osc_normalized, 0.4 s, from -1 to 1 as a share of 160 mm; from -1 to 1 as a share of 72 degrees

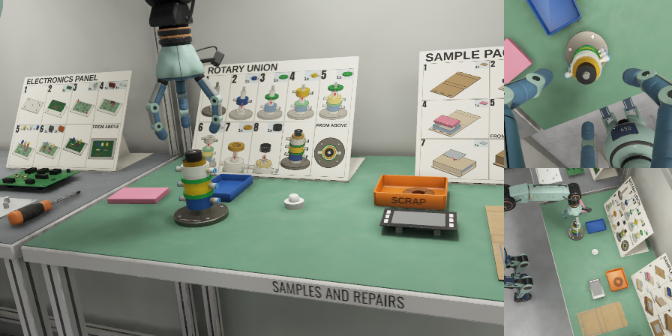R 528 -26 186, 0 0 -100, -84 -55 0, 90, tips 0 -53 146, 46 26 147, -46 26 146. Camera -226 -483 352, 88 39 -28, 38 -92 -9

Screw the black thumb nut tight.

[-0.283, 0.001, 0.282, 0.000, 0.000, 0.000, -0.27, 0.000, 0.000, 0.000, 0.000, 0.000, 0.000, 0.000, 0.000, 0.000]
